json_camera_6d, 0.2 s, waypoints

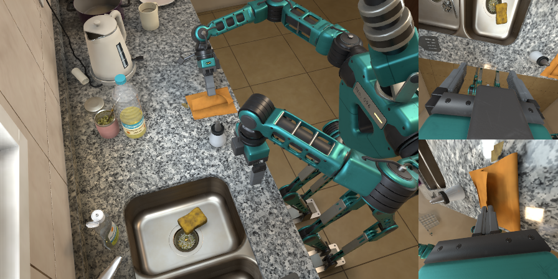R 7 -173 1317, 18 95 25, -18 -22 96, 2. L 100 62 924, 1 57 82, -29 -78 55, 94. Camera 1929, -1 -57 -82
{"right": {"position": [0.007, -0.173, 1.317], "rotation": [-0.967, 0.217, -0.133, -0.182, -0.221, 0.958], "gripper": 0.002}, "left": {"position": [0.100, 0.062, 0.924], "rotation": [-0.956, 0.246, -0.162, -0.294, -0.782, 0.550], "gripper": 0.094}}

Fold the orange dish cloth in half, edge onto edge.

{"right": {"position": [0.010, -0.173, 1.328], "rotation": [-0.967, 0.215, -0.137, -0.184, -0.214, 0.960], "gripper": 0.000}, "left": {"position": [0.101, 0.062, 0.924], "rotation": [-0.956, 0.246, -0.162, -0.294, -0.781, 0.550], "gripper": 0.094}}
